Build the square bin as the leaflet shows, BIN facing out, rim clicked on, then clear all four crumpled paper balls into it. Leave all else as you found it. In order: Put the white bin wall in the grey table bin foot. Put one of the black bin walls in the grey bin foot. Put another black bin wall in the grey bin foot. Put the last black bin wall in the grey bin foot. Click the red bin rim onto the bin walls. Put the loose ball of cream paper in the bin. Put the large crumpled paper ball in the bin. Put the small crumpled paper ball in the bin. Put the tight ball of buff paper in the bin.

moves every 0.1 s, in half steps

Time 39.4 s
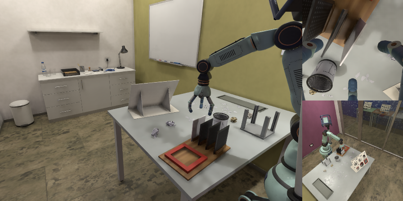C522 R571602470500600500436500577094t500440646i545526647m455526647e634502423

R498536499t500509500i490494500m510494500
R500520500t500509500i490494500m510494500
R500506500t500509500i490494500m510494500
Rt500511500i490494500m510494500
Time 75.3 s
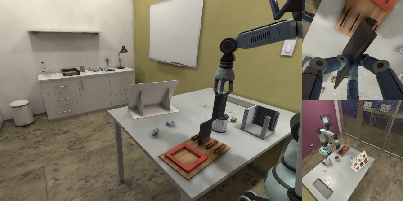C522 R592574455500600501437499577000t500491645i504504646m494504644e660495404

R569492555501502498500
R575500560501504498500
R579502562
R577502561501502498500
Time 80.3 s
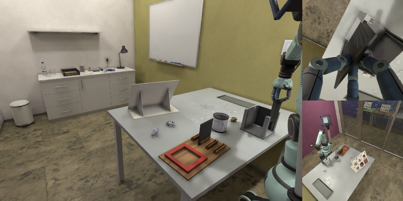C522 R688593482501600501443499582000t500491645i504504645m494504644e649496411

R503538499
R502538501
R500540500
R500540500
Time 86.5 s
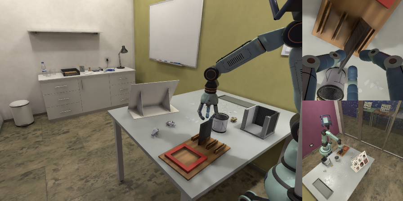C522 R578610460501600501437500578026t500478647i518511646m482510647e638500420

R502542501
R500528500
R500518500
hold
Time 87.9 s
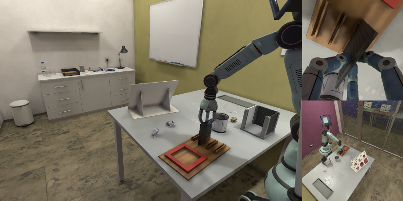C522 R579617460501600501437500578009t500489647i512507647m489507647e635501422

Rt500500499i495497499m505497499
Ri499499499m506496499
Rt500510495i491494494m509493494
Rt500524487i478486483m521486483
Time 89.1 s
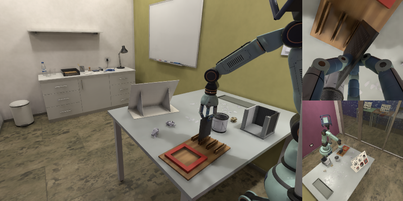C522 R579609460500600501437500578000t500492646i505506645m496505646e639499419

R500426500
R499414502
R499404502
R499398502
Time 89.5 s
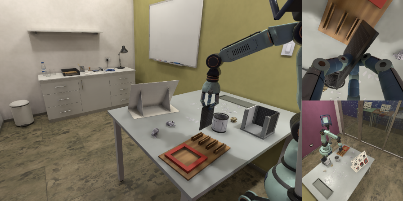C522 R578590461500600501437499578000t500492646i505506645m496505646e646497414

R507410504500496500500
R521428509500490500500
R539456517498482499500
R557480526498472499500
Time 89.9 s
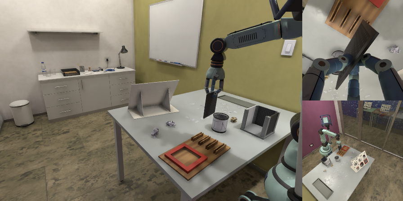C522 R583574463500600501431500572000t500492646i505506645m496505646e651496410

R568496531501466498500
R573502532501464498500
R574502533501464498500
R572500533501464498500
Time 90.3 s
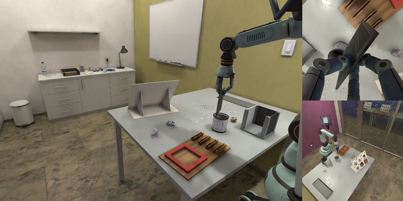C522 R599574469500600501414499551000t500492646i505506645m496505646e655495405

R572498533501464498500
R573500532501464498500
R573500532501464498500
R573498534499464497500
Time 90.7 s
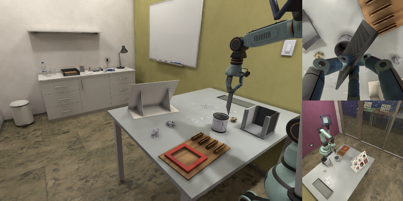C522 R615574476499600501403499526000t500492646i505506645m496505646e655494401

R571500530499464497500
R570502520501464498500
R572500512501464498500
R570498506501464498500
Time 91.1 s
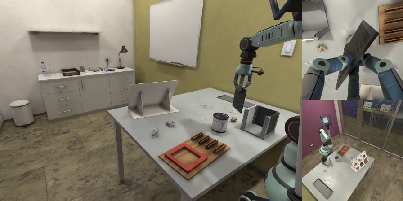C522 R630573481499600500400499499000t500492646i505506645m496505646e653495398

R572500507501464498500
R574502508501464498500
R575502509499464497500
R575500509499464497500
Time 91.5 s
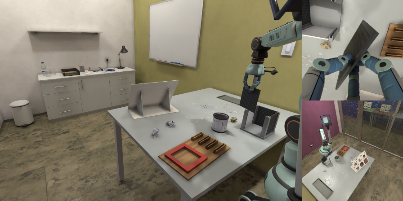C522 R646573483499600500404499471000t500492646i505506645m496505646e650495397

R571500509501466498500
R562502508501468498500
R550506507499474497500
R539510507499480497500
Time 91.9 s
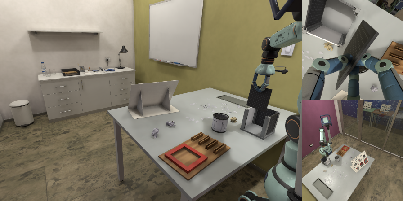C522 R660574484499600500414499449000t500492646i505506645m496505646e647495400

R526514505501488498500
R512520501
R503518499
R500508500
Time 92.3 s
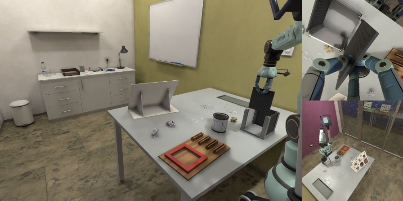C522 R664578485500600501417500445000t500492646i505506645m496505646e647495402

hold
hold
R499506502498498499500
R498514503
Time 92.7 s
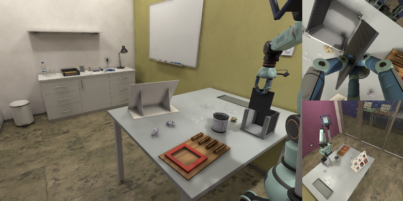C522 R664579485500600500417500444000t500492646i505506645m496505646e647495402

R498514503
R499510502
R500508500
R500508500
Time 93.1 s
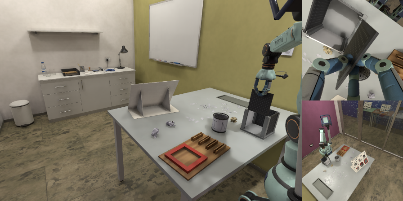C522 R664581485500600500417500444000t500492646i505506645m496505646e648495403

R500508500
R500508500
R500508500
R500510500
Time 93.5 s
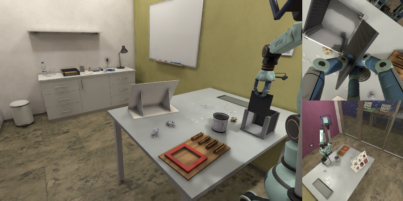C522 R664583485500600500417500444000t500492646i505506645m496505646e648495404

R500510500
R500510500
hold
hold
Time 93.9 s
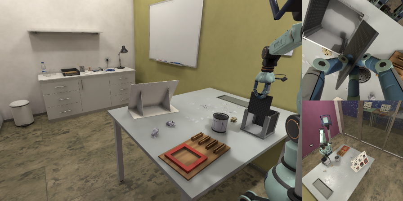C522 R664585485500600500417500444000t500492646i505506645m496505646e648495404

hold
R500506500
R500512500
R500516500
R500518500
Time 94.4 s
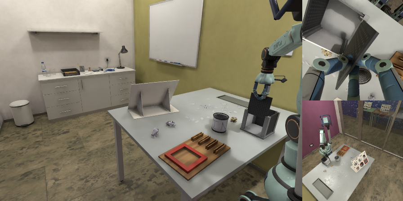C522 R664587485500600500417500444000t500492646i505506645m496505646e648495405

R500520500
R502522501
R500526500
R500530500
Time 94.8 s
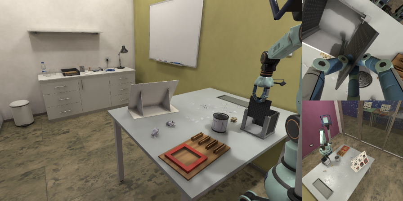C522 R664592485500600500417500444000t500492646i505506645m496505646e648496407

R500534500
R500540500
R500540500
R500540500
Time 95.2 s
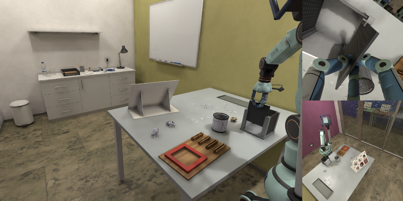C522 R664601486500600500417500444000t500492646i505506645m496505646e649496411

R500538500
R500536500
R500536500
R500534500
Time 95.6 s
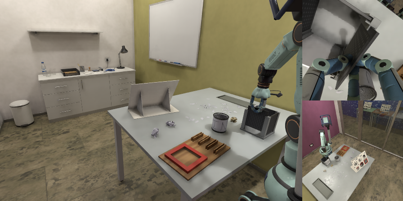C522 R664609486500600500417500444000t500492646i505506645m496506646e650497416

R501530498
R501524498
R499518497
R498514499
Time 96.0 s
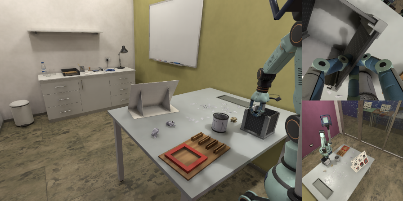C522 R664615485500600500417500444000t500492646i505506645m496506646e650498419

R500510500
R502508501
R502506501
hold
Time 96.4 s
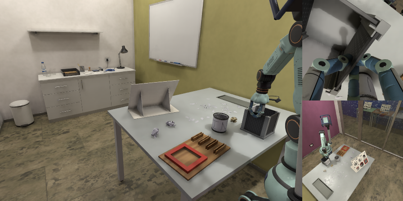C522 R664617485500600500417500444000t500492646i505506645m496506645e650498421

R499506502
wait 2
Rt500525483i473482476m527482475
Rt500509495i490493493m510493493
Rt500499500i501500500m499500500
Rt500497500i502501500m498501500
Rt500495500i504502500m496502500
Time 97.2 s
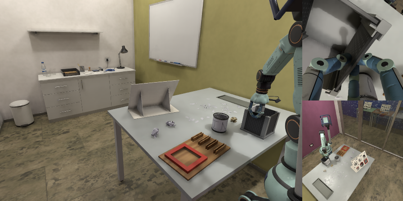C522 R664617486500600500417500444005t500489647i507507645m493507646e650498421

R502502501t500483500i514507501m485507500
Rt500471499i528514500m471513499
Rt500477500i525511501m475511500
Rt500488499i514506500m486507500
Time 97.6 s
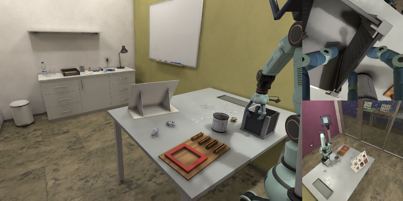C522 R664617486500600500417500444057t500463646i531519646m469518646e650498421

Rt500498500
Rm500500501
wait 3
R500492500
R500482500
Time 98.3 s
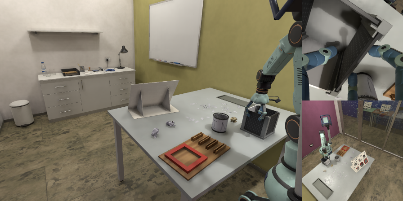C522 R664617486500600500417500444059t500462646i533519646m468519647e650498421

R500468500
R500456500
R497446498
R489442495
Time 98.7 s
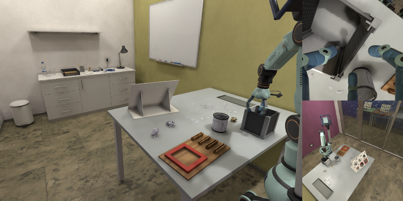C522 R664607485500600500417500444059t500462646i533519646m468519647e649496414

R467454485
R446472473
R428488464500498500500
R420498461499496502500
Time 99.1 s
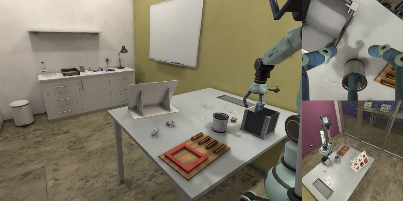C522 R653600480501600501417501444059t500462646i533519646m468519647e649495404

R417502459
R417504459499498502500
R413504457
R412504456499498502500
